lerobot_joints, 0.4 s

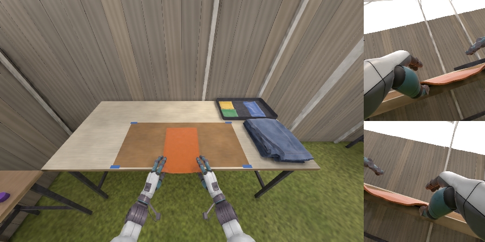R joints -18 11 -8 108 -20 17 38, 476 -108 810, 76 40 -51, 56 0 83, 69, tips 21 50 153, 31 136 151, 6 143 153. L joints -19 9 -7 108 -26 17 43, 474 111 811, 77 -39 -51, -56 -1 -83, 71, tips 21 -50 152, 31 -141 149, 6 -143 153. Torso joints 562. Base. Head 0 42. Camera 121 0 1549, 74 0 -67, 0 -100 0
{"right_j1.pos": -18.3, "right_j2.pos": 10.6, "right_j3.pos": -8.2, "right_j4.pos": 107.9, "right_j5.pos": -20.3, "right_j6.pos": 17.1, "right_j7.pos": 38.4, "right_grip.pos": 58, "right_thumb_x.pos": 21.5, "right_thumb_y.pos": 50.0, "right_thumb_z.pos": 152.5, "right_index_x.pos": 30.6, "right_index_y.pos": 136.5, "right_index_z.pos": 150.9, "right_middle_x.pos": 5.9, "right_middle_y.pos": 142.8, "right_middle_z.pos": 152.9, "left_j1.pos": -19.0, "left_j2.pos": 8.7, "left_j3.pos": -6.6, "left_j4.pos": 108.3, "left_j5.pos": -25.8, "left_j6.pos": 17.4, "left_j7.pos": 42.9, "left_grip.pos": 60, "left_thumb_x.pos": 21.5, "left_thumb_y.pos": -50.4, "left_thumb_z.pos": 152.3, "left_index_x.pos": 31.3, "left_index_y.pos": -140.5, "left_index_z.pos": 149.1, "left_middle_x.pos": 6.0, "left_middle_y.pos": -143.4, "left_middle_z.pos": 152.9, "t1.pos": 561.5, "forward.pos": 0.0, "left.pos": 0.0, "turn_left.pos": 0.0, "pan.pos": -0.1, "tilt.pos": 42.0}

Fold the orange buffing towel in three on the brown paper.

{"right_j1.pos": -18.1, "right_j2.pos": 10.6, "right_j3.pos": -8.3, "right_j4.pos": 107.8, "right_j5.pos": -20.3, "right_j6.pos": 17.0, "right_j7.pos": 38.5, "right_grip.pos": 58, "right_thumb_x.pos": 21.5, "right_thumb_y.pos": 50.0, "right_thumb_z.pos": 152.5, "right_index_x.pos": 30.8, "right_index_y.pos": 140.4, "right_index_z.pos": 148.9, "right_middle_x.pos": 6.0, "right_middle_y.pos": 142.6, "right_middle_z.pos": 152.7, "left_j1.pos": -19.0, "left_j2.pos": 8.7, "left_j3.pos": -6.5, "left_j4.pos": 108.3, "left_j5.pos": -25.8, "left_j6.pos": 17.5, "left_j7.pos": 42.9, "left_grip.pos": 60, "left_thumb_x.pos": 21.5, "left_thumb_y.pos": -50.4, "left_thumb_z.pos": 152.4, "left_index_x.pos": 31.4, "left_index_y.pos": -140.7, "left_index_z.pos": 149.1, "left_middle_x.pos": 6.1, "left_middle_y.pos": -143.6, "left_middle_z.pos": 153.1, "t1.pos": 561.6, "forward.pos": 0.0, "left.pos": 0.0, "turn_left.pos": 0.0, "pan.pos": -0.1, "tilt.pos": 41.9}
